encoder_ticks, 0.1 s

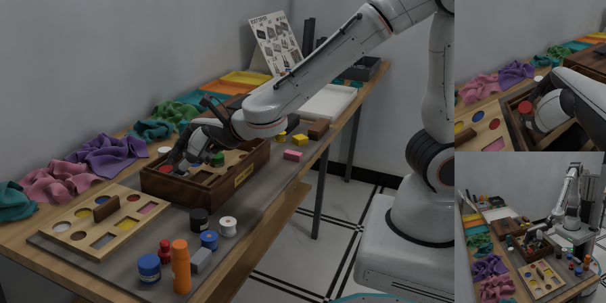R joints -26 3 129 -99 34 160, 640 178 65, 52 40 -75, 62 -79 2, 17, tips 21 42 177, 21 96 178, 9 64 89, -14 60 80, -31 59 73. Torso joints 355. Camera 150 904 536, 38 -81 -44, -90 -43 1
1754,2087,3518,923,2430,3874,17,21,42,177,21,96,178,9,64,89,-14,60,80,-31,59,73,355

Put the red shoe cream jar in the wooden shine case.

1755,2088,3520,918,2429,3880,2,22,51,175,23,87,176,9,64,89,-14,61,79,-30,59,73,355
